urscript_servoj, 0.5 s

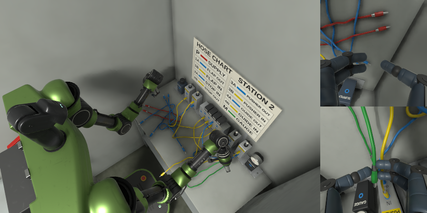R joints -6 21 88 -41 -113 -78, 599 -231 97, 16 0 -99, 30 95 4, 7, tips 0 -12 128, 12 12 130, -12 13 130. L joints 14 17 101 -44 -112 -108, 514 399 134, 0 0 -100, -26 97 0, 24, tips 0 21 130, 12 -20 131, -12 -20 131. Torso joints 659. Base. Camera 212 -380 1277, 22 48 -85, 83 -54 -10
servoj([-0.1131, 0.3688, 1.5384, -0.7145, -1.9731, -1.3626]) # right
rq_move(241) # right
set_thumb([0.000, -0.012, 0.128]) # right
set_index([0.012, 0.012, 0.130]) # right
set_middle([-0.012, 0.013, 0.130]) # right
servoj([0.2405, 0.2887, 1.7691, -0.7617, -1.9499, -1.8824]) # left
rq_move(207) # left
set_thumb([0.000, 0.021, 0.130]) # left
set_index([0.012, -0.020, 0.131]) # left
set_middle([-0.012, -0.020, 0.131]) # left
set_torso([0.659])
set_base([0.000, 0.000, 0.0000])

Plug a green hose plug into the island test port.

servoj([-0.1739, 0.4120, 1.4846, -0.7223, -1.9696, -1.3924]) # right
rq_move(255) # right
set_thumb([0.000, -0.008, 0.126]) # right
set_index([0.012, 0.008, 0.128]) # right
set_middle([-0.012, 0.008, 0.128]) # right
servoj([0.2405, 0.2880, 1.7705, -0.7617, -1.9503, -1.8827]) # left
set_thumb([0.000, 0.021, 0.129]) # left
set_index([0.012, -0.019, 0.131]) # left
